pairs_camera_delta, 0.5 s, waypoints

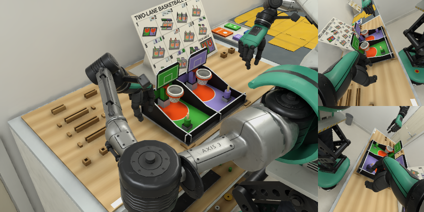R 345 -155 1101, 7 83 55, -77 40 -50, 18, tips 15 24 124, 15 70 125, 6 44 74, -10 40 66, -22 39 60. L -39 19 870, 13 82 56, -52 54 -66, 20, tips 14 -22 124, 15 -71 125, 7 -43 74, -10 -41 66, -21 -40 59. Base. Camera 707, 0 -78 -62

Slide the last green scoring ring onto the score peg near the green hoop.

R: position x=+0 y=+0 z=+1 grip=+1 thumb thumb_x=+0 thumb_y=+0 thumb_z=+0 index index_x=+0 index_y=+0 index_z=+0 middle middle_x=+0 middle_y=+0 middle_z=+0 ring ring_x=+0 ring_y=+0 ring_z=+0 little little_x=+0 little_y=+0 little_z=+0 | L: position x=-54 y=+6 z=-16 rotation rx=+0.6 ry=+4.2 rz=+5.6 grip=+1 thumb thumb_x=+0 thumb_y=+0 thumb_z=+0 index index_x=+0 index_y=+0 index_z=+0 middle middle_x=+0 middle_y=+0 middle_z=+0 ring ring_x=+0 ring_y=+0 ring_z=+0 little little_x=+0 little_y=+0 little_z=+0 | base forward=+0 left=+0 turn_left=+0.0
